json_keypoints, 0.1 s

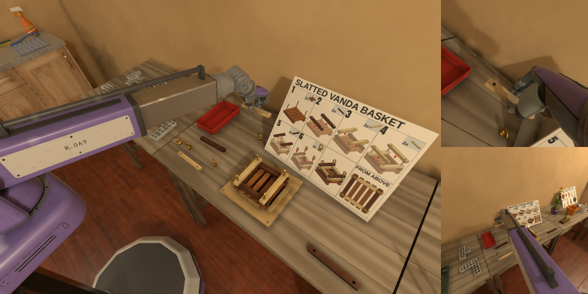R 797 -265 892, 1 -1 -100, 99 -16 1, 16, tips 15 32 122, 23 63 123, 7 62 123, -8 31 74, -18 32 66. Base. Camera 129 -619 1485, 51 45 -73, 53 -83 -14
{"arm": {"points": [796.2, -264.4, 1012.2, 779.2, -262.4, 892.1, 814.8, -268.0, 892.4], "thumb": [14.9, 31.7, 122.0], "index": [23.1, 63.2, 122.7], "middle": [6.5, 62.3, 122.6], "ring": [-8.4, 30.6, 73.9], "little": [-17.8, 31.7, 66.4]}, "base": [0.0, 0.0, 0.000]}

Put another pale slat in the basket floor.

{"arm": {"points": [750.5, -278.8, 1030.3, 734.7, -276.9, 910.2, 766.4, -281.8, 910.3], "thumb": [14.9, 34.0, 121.4], "index": [23.0, 62.1, 122.6], "middle": [6.4, 60.7, 122.0], "ring": [-8.6, 30.2, 74.0], "little": [-17.1, 31.8, 66.5]}, "base": [0.0, 0.2, 0.000]}
